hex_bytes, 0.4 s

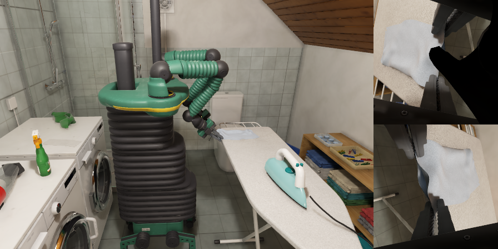R 210 639 1334, 75 63 19, 63 -77 4, 9. L 180 630 1432, 67 74 -8, -74 67 -5, 2. Base. Camera 1524, 0 38 92, 100 0 0

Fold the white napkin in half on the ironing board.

8067F57DF800800800EF7800800800800800800FFB800800800
